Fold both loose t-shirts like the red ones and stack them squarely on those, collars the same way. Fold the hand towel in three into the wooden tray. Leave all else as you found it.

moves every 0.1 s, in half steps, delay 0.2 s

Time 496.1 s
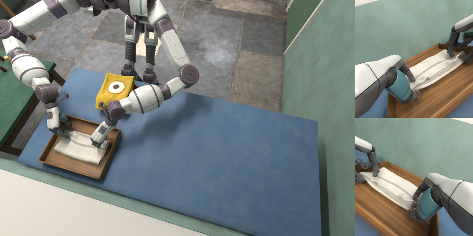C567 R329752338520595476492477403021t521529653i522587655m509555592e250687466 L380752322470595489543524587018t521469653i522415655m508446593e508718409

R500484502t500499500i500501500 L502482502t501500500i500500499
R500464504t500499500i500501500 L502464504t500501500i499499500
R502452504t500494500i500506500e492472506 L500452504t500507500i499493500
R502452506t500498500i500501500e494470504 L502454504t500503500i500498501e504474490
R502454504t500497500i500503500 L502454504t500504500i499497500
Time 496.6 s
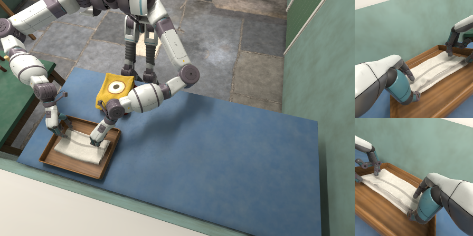C567 R329746338520595476492477403029t521524653i522593655m509555592e249684467 L380746323470595489543523587026t521474653i522410654m508446593e508716408

R500454504 L500454504i500499500
R502456504t500495500i499505500 L500456506t500505500i499495500
R502456504t500495500i499505500 L500458504t500507500i500494500
R500470502 L500470502
Lt500503500i500497500
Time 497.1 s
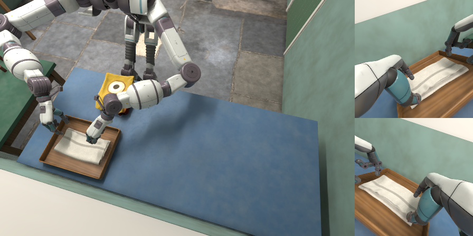C567 R329735340520595476492477403037t521519653i521598655m509555592e248678468 L380735324470595489543523587035t521480653i521404655m508446593e509711406

hold
hold
L500500500
hold
R502500502
hold
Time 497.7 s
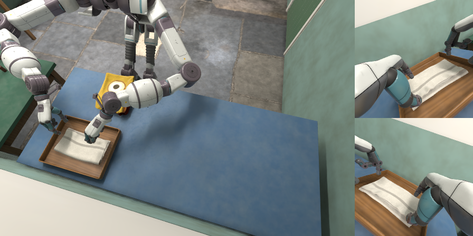C567 R329733340520595476492478403040t521517653i521599655m509555592e247677468 L380734325470595490543523587039t521483653i521401655m508446593e509710406

L500500500
hold
R500498500
hold
R502490504t500497500i500502500 L504488504t500503500i500497500
R504476510500498502500e496480504 L512470510500500498500
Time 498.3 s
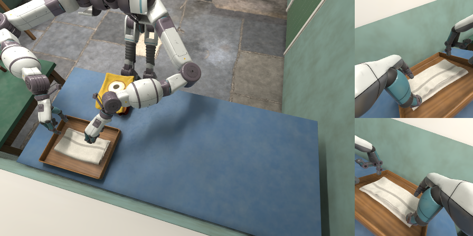C567 R329733340520595476492477403040t521517653i521599655m509555592e247677468 L380733325470595490543523587039t521483653i521401655m508446593e509710406

R506458514e496468504 L517450517498502496500
R505448518500498504500t500496500i500504500e496470506 L521440521498502496500t500504500i500496500
R505446518502498504500t500497500i500503500e494472510 L523436523498502496500t500503500i500497500
R507446520502498504500t500495500i500506500e498472504 L525438523500500494500t500506500i500495500
R507446520502498506500t500498500i501501500e498470504 L527442523498502494500t500502500i500498500
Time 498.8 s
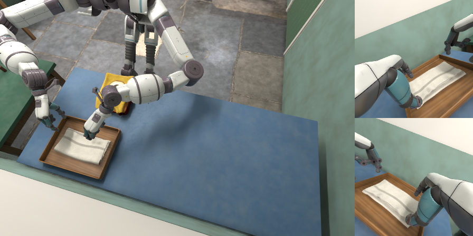C567 R330724343518595476494477403046t521513653i521603655m509555592e246672470 L385722329472595489545523586046t521488653i521396655m508446593e513704406

R507448524502498506500t500496500i501504500e496474508 L531450527498502494500t500504500i500496500
R509450526500498506500i500502500e494474512 L535456533t500502500i500498500
R509462532500500506500t500494500i500505500 L541466537500502494500t500505500i500495500
R511468538502502506500t500498500i500502500 L545472542500502494500t500503500i500498500e543472523
R511470544502504506500t500496500i500504500 L549472544498502494500t500505500i500495500
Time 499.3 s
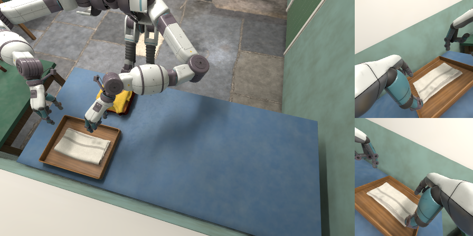C567 R332711350514596477496477403054t521508653i521608655m509555592e245665472 L393710337477596487547523586053t521492653i521391655m508446593e521697409

R512474550502504506500 L552476550498502494500t500503500i500498500
R514478557502504506500t500494500i500506500 L554480554498502494500t500505500i500495500
R514478559502504506500t500497500i500502500 L556480554498502494500t500503500i500498500
R514480562502504506500t500495500i500504500 L558482556t500505500i500495500
R516480563502504506500t500498500e496480514 L558484556500500494500t500503500i500497500
